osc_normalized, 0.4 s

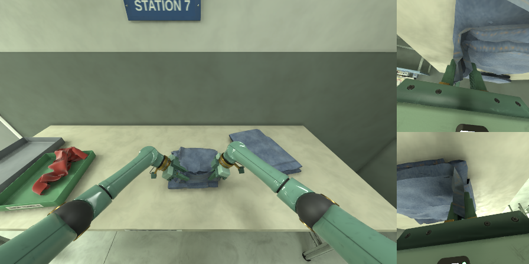R 525 -61 872, 0 47 -88, -100 0 0, 7. L 527 59 879, 1 -73 -69, 100 1 1, 28. Base. Head 0 37. Camera 133 0 1450, 80 0 -60, 0 -100 0

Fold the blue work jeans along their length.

[0.000, 0.000, 0.000, 0.000, 0.000, 0.000, 0.91, -0.010, 0.069, 0.062, -0.018, -0.002, 0.002, 0.46, 0.000, 0.000, 0.000, 0.000, 0.000]
